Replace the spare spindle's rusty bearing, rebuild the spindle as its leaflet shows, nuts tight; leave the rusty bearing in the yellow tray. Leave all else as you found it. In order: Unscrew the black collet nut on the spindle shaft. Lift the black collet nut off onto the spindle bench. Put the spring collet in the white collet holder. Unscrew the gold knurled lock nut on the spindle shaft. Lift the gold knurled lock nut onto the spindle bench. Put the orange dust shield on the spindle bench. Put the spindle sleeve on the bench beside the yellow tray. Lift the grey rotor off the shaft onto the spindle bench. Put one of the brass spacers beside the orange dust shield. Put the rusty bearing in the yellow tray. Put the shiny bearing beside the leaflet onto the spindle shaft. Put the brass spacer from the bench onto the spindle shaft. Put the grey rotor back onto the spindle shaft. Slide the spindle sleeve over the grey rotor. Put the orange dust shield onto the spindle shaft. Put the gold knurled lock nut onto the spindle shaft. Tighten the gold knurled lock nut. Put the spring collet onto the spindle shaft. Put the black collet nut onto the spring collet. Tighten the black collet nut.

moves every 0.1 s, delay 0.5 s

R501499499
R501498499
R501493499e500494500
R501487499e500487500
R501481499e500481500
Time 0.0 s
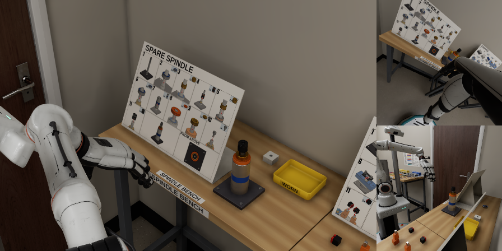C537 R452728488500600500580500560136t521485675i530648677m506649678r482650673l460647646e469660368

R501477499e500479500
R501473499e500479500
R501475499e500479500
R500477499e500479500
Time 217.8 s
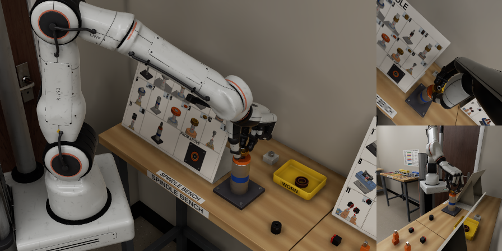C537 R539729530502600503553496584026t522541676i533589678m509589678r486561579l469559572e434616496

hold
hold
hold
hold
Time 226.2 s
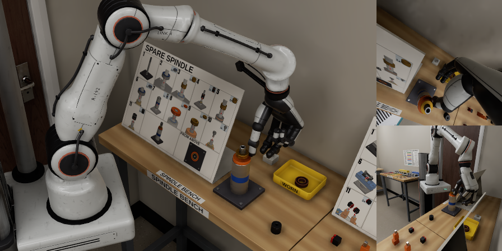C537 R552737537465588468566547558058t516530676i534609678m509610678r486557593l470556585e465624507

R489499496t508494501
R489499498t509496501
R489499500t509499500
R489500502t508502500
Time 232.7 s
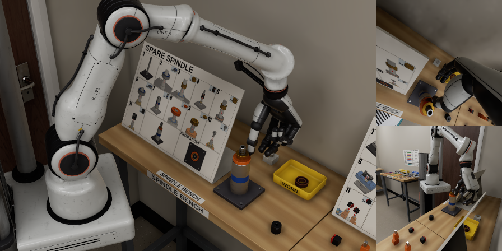C537 R551737539465588468566548558056t517532676i534609678m509610678r486557593l470556585e465624508

R490499493t506491501
R489499495t508493501
R489499498t508496500
R489499500t508500500
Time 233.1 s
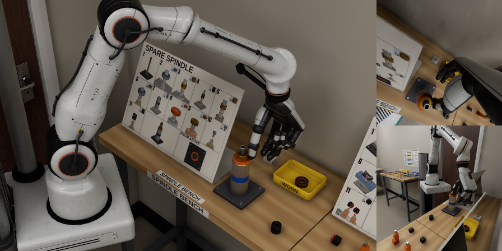C537 R552737536465588468566547559062t516526676i534609678m509610678r486557593l470556585e464624507

R489499502t507503500
R489500504t507505500
R491499506t506507500
R492499507t506509500
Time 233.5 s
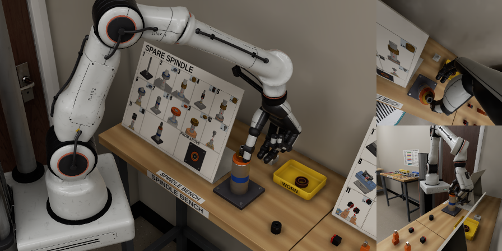C537 R548737532465588468565547559072t518516677i534609678m509610678r486557593l470556585e461622505

R494499508t505510500
R496500510t504512500
R498500510t502512499
R501500510t500513499
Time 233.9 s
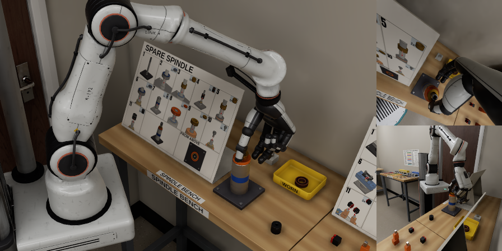C537 R544737533465588468565547559073t522515677i534609678m509610678r486557593l470556585e458621505

R503499509t498513499
R505499509t496513499
R507499507t495512499
R509499505t493508499
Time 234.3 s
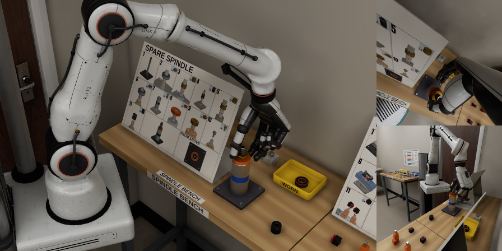C537 R542737536465588468566547559071t526517677i534609678m509610678r486557593l470556585e457621506

R510499502t492505499
R509500500t491502499
R510499498t490500499
R509500496t489498500
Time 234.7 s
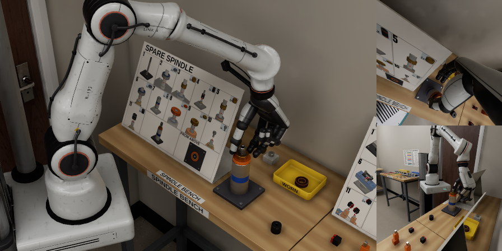C537 R543737541465588468566548558062t528526677i534609678m509610678r486557593l470556585e459622507

R505500496t489495500
Rt491493500
Rt494492501
Rt496490501
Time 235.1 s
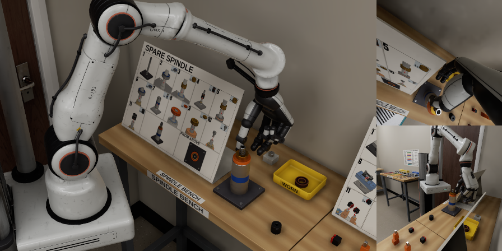C537 R546737543464588468566548558057t527531676i534609678m509610678r486557593l470556585e462623508

R499500496t497489501
R501500494t497487501
R502500493t498486501
R502500492t497484501
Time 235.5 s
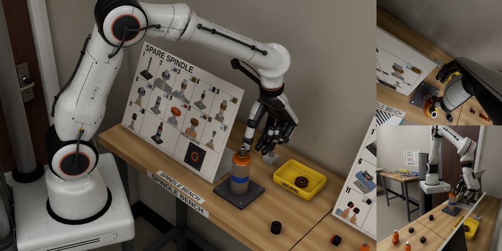C537 R548737542464588468566548558056t519532675i534609678m509610678r486557593l470556585e463624508

R502499492t496483501
R503499492t494482500
R502500491t493481500
R500500490t492480500
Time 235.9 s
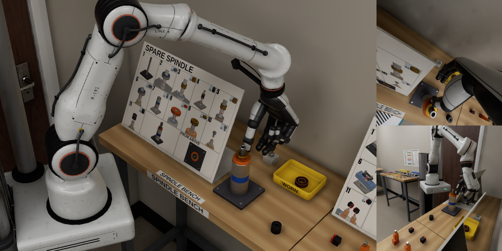C537 R549737542465588468566547558058t521530676i534609678m509610678r486557593l470556585e464624508

R497499490t493479500
R496499490t495478500
R496499490t500477500
R496500492t505484501
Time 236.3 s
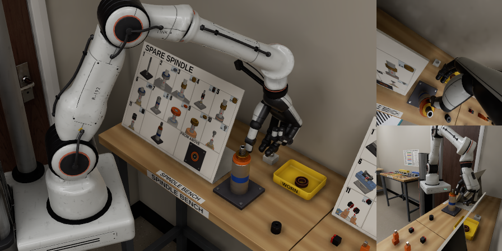C537 R552737540465588468566547558059t522529676i534609678m509610678r486557593l470556585e465624508

R496500494t506493501
R496500496t506501501
R496500496t505506501
R495499495t505509500
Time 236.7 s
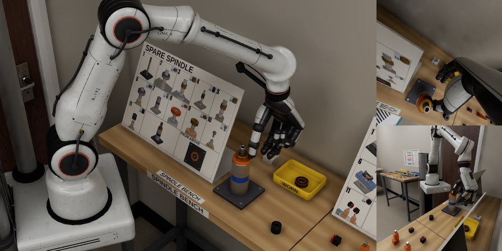C537 R552737536465588468566547559075t513514676i534609678m509610678r486557593l470556585e465624507

R494500495t505511500
R494500495t505511500
R494501497t505511500
R493502498t505511500
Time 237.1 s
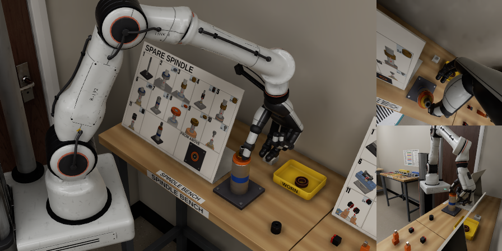C537 R550737535465588468566547559080t518508677i534609678m509610678r486557593l470556585e464624506

R492502499t506510500
R491502500t506510500
R490503501t507509500
R500499500500500500500t509507500
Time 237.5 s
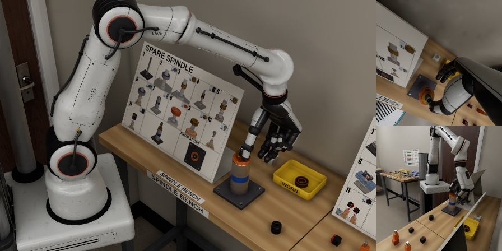C537 R549736533465588468565548559072t520516677i534609678m509610678r486557593l470556585e462623506

R502500500t511506501
hold
Rt508507500
hold
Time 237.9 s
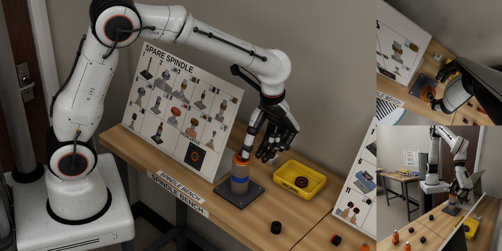C537 R547736532465588467565548559065t517524676i534609678m509610678r486557593l470556585e460622505

hold
R504501494
R506501488
R493501488
R477500492t501503499
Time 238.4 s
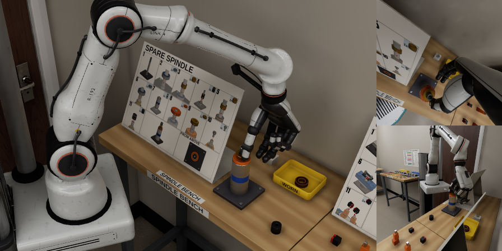C537 R548736532465587467564548559065t521523677i534609678m509610678r486557593l470556585e462623505

R472498501t497498500
R478498510501500498500t495502500i500498500m500497500
R488496509505499494500t494503500i500496500m500495500
R494493503510497489500i500496500m500495500
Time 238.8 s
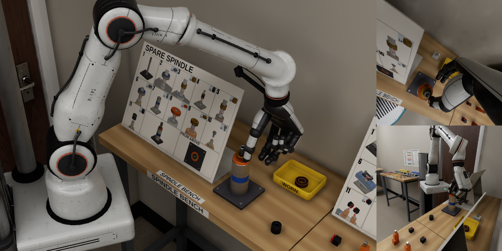C537 R550736529464587467565548559060t528528677i534609678m509610678r486557593l470556585e463623505

R496491497513497487500t498502500i500496500m500495500
R495491495513497487500i500496500m500495500
R495492495514497486500i500496500
R495492495514497487500t500501500i500500501m500499500
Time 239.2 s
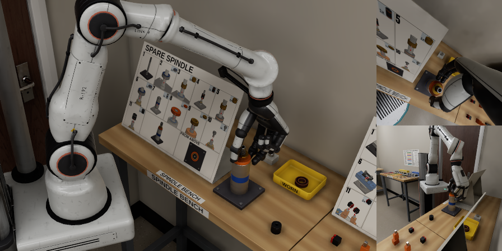C537 R540736531469590470567543561055t523530676i534607678m509607678r486557593l470556585e451619502

R495494495512493489500t501508499i500498500m500497499r500500498l500500498
R497496496510488491500t500501500i500499500m500499500r499500500l501500500
R499498497506485496500t500498500i500498500m500501500r500500501
R500499498503482500500l500500501
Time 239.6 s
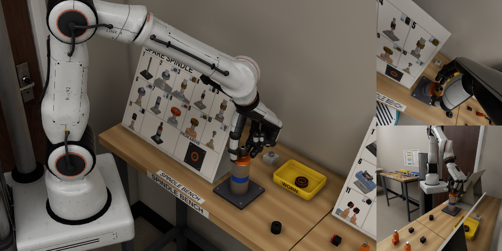C537 R539733531489599488569517571048t521532676i534602678m509601678r486557593l470556585e437616498

R501500499501481501500m500501500
R501500499500481501500
R500500500500481501500
R500500500500481501500
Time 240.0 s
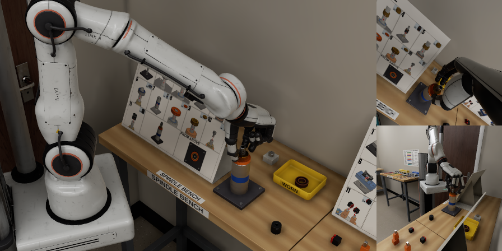C537 R538730530503600502558497582044t522535676i534601678m509600678r486557593l470556584e433616497

R500500499500481502500
R500500499501481502500
R500500499501481501500
R500500499500481501500
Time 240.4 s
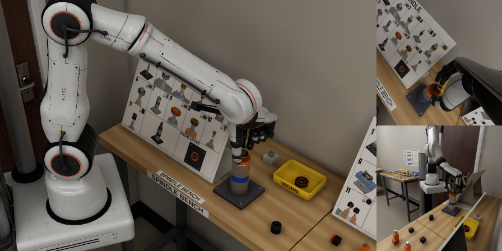C537 R539730530502600502535497594047t521532676i534600678m509601678r486557594l469556585e440617496

R500500499500482502500
R500500499500483502500
R499500499500489501500
hold
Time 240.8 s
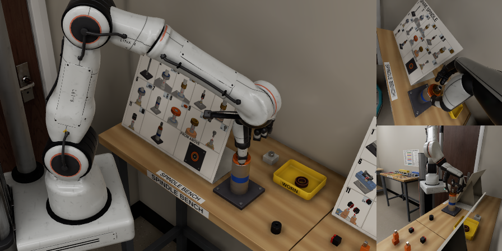C537 R539731530501600503503497600047t521532676i534600678m509601678r486557594l469556585e452619496

hold
hold
hold
hold
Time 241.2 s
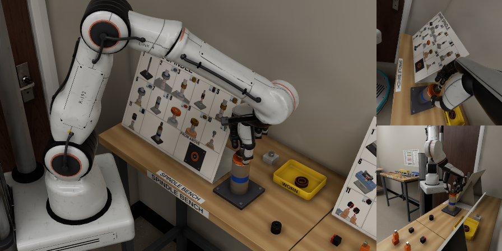C537 R539731530499600503479497598047t521532676i534600678m509601678r486557594l469556585e459621496

R499500499
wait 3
R500502499503499500500
R501504499506500501500t500502500i500496500m500498500
R501503499t500504500i500494500m500495500
R500501500502500500500i500494500
Rt500504500i500494500m500495500
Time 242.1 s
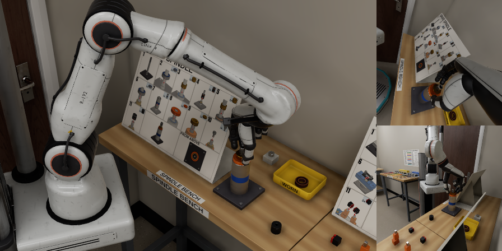C537 R538731529499600503479497598047t521532676i534600678m509601678r486557594l469556585e460621496

Rt500503500i500494500m500495500
Rt500498500i500494500m500495500
Ri500499499m500495500
R499499499m500495500
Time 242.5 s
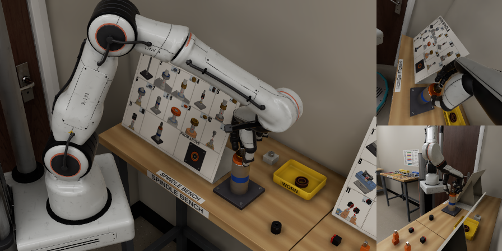C537 R539732530498600508479491597042t522534676i534597678m509599678r486557594l469556585e462622495

Rm500495500
Rt500505499i499496499m500498499r500500499l501500499
Rt501518496i499490498m499493496r500501497l501500497
Rt503531491i498483495m499486493r500500496l501500496
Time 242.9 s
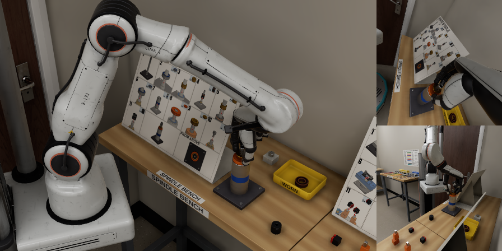C537 R539732530498600509479491597033t522537676i534591679m509592678r486557594l469556585e462622495

Rt504538487i497479493m499482491r500500496
Rt504536487r499500496l501501496
Rt504536487i496478493m499481492r499500496
Rr500501496l501501497
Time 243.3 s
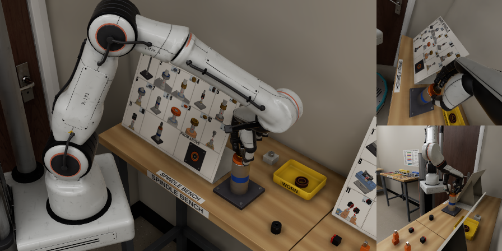C537 R539732530498600509479491597031t522537676i534590678m509589678r486557593l470556584e462622495

Rr500501496l500501497
Rr500501496l500501497
hold
R499500499500501500500t505536487r500501497l500501497
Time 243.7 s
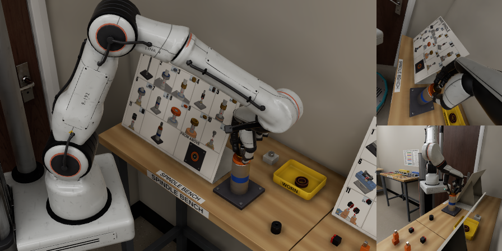C537 R539732530498600509479491597025t521542675i534589678m509589677r486557589l470556580e462622495

R499500499500503500500
R499500499500507500500i496478492r499502498l500501498
R499500499500511499500
R499500499500514499500
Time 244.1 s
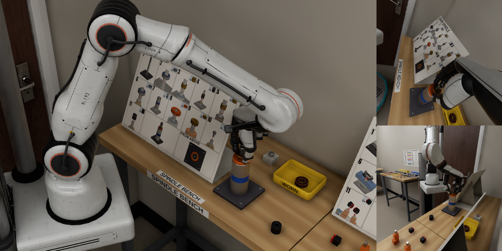C537 R539732530498600509479491597025t521542675i534588678m508588677r486558583l470558575e462622495

R499500499500516499500r500502499
R499500499500516499500
R499500499500516499500
R499500500500517500500t510536487
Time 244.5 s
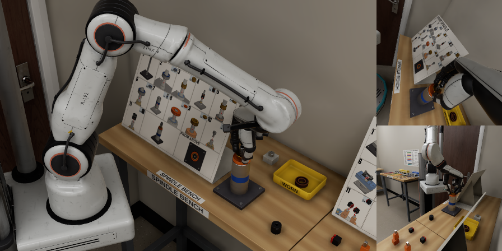C537 R539732530498600509486491599025t520542675i535588678m508588677r486559580l469559573e459621495

R499499500500517499500
R499500500500516499500
R500500500500516499500t513536487
R500500500500517499500
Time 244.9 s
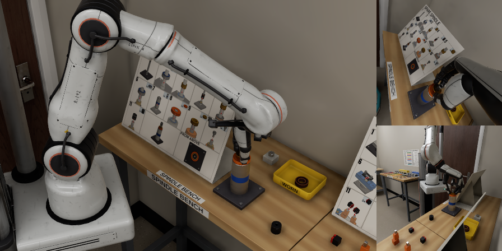C537 R539732530500600509506491599025t518542675i535588678m508588677r486561580l469559572e453619495

R500500500500517499500
R500500500500517499500t515537487i495479492
R500500500500517499500
R500500499500516499500t516537486
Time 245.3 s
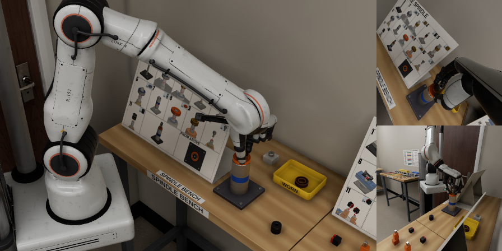C537 R538732530502600509532491594024t515542675i535587678m508588677r486561580l469559572e443617496

R500500499500512499500
R500500499500508499500
R501500499500507500500t518537486m500480491
R501500499500507500500
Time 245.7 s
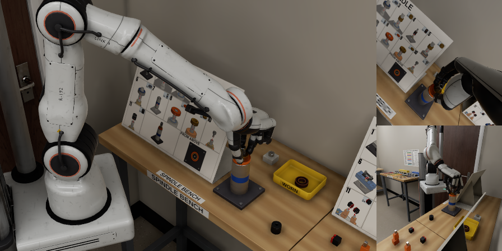C537 R538732530505600508554491583024t516542675i535586678m508588677r486561580l469559572e434616496

R500500499500499500500
hold
Rt519538486
hold
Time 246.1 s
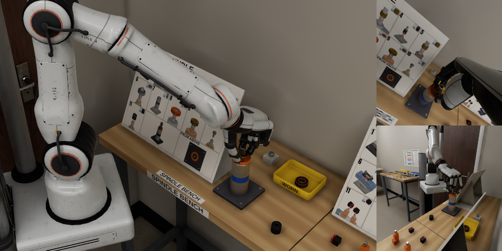C537 R538732530506600507566491575023t515542675i535585677m508589678r486561580l469559572e430616497

hold
Rt515530490i496483494m498483493
Rt506512497i498494498m499493498
Rt499500500i500501500m501500500
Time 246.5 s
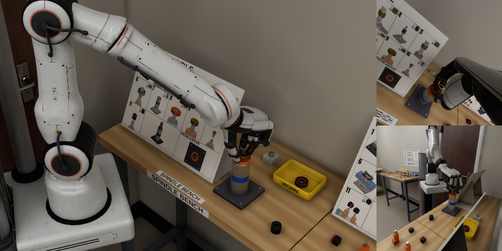C537 R538732530506600507566491575024t517542675i535586678m510589678r486561580l469559572e430616496

Rt500499500i500501500m501501500
Rt500499500i500502500m500502500
Rt501498500i500502500
Rt501495500i500506500m500505500r500499501l500499501
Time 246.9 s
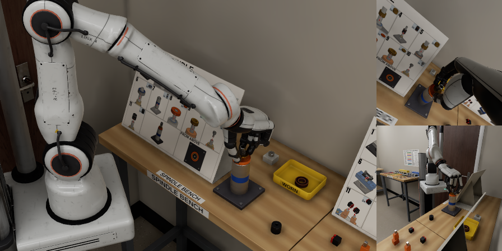C537 R538732530506600507565491575024t518541675i535586678m509589678r486561580l469559572e430616496

Rt503489501i500514500m500511500r500496504l501498505
Rt504489501i499513500m499514499r500497509l500498504
Rt503495501i499508500m499508500r500500507l501498508
Rt502500500i499501500m499501500r500500504l500499505
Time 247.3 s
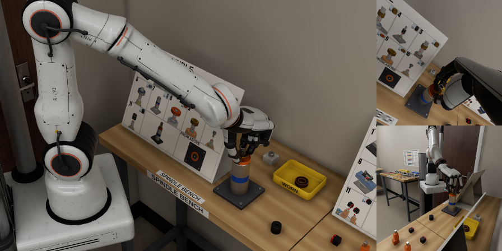C537 R538732530506600507566491574029t516539675i535589678m510592678r486561580l469559572e430616496

Rr500500503l500500504
Rm500498500r500500503l501500502
Rr500500503l501500502
Rr500500503l501500502
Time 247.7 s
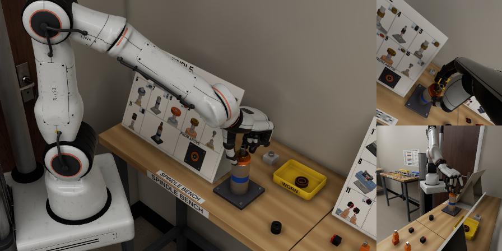C537 R538732530506600507567491574053t520529676i535602678m509604678r486558586l469557577e430616496

Rr500499502l500499502
Rr500499502
R499498500
R499493500l501500500
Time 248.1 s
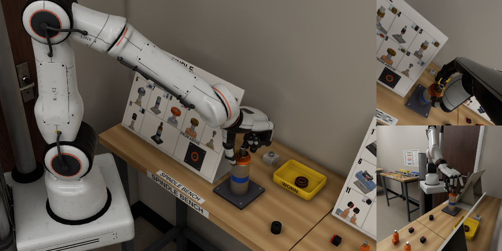C537 R538732530506600507567491574051t521530676i534602678m509603678r486558591l469556582e430616496

R500487500
R500485499
R499488499
R500492499
R500497500
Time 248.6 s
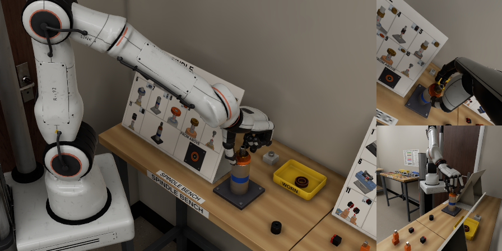C537 R538732530506600507567491574051t521530676i534602678m509603678r486557594l469555585e429616496

hold
hold
hold
hold
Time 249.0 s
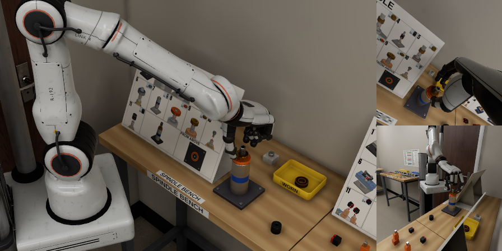C537 R538726530506600507566491574051t521530676i534602678m509603678r486557594l470555585e426616496

Rt500500501i499502501m500499500
Rt500491502i498513502m499490495
Rt500475503i495528503m498469472
Rt501467500i493533500m499461444
Rt500467497i490528496m501473443
Rt500478496i492518495m502493462
Ri496509497m501500484
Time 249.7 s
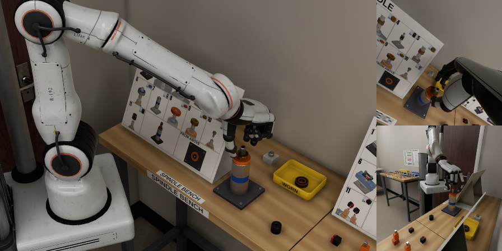C537 R538726530506600507566491574054t521528677i533607679m509600677r486557594l470555585e426616496

Rm500501493
Rm500500497
R500495499t500505501i500496501
R500487499t500510502i500490502
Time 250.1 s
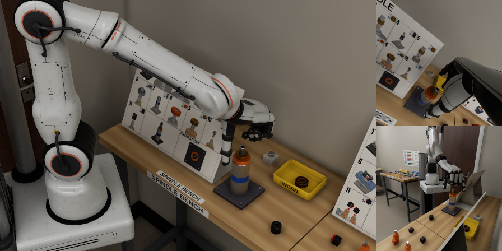C537 R538726530506600507567491574089t521491677i524642678m508561616r486557594l470555585e426616496

R502481503500499500500t500513501i500486501
R507479509500497500500t500512500i500486500
R516484518499495500500t500510500i500489500
R525495528499493501500t500511500i500488500
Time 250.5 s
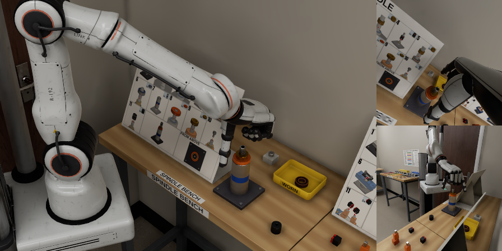C537 R538726530506600507566491574099t521485675i522648676m509562605r486557594l470555585e426616496

R531506536499491501500t500512500i500487500
R532515537499490500500t500510500i500488500
R530522536500491500500t500510500i500488491
R527529533500491500500t500509497i500488484
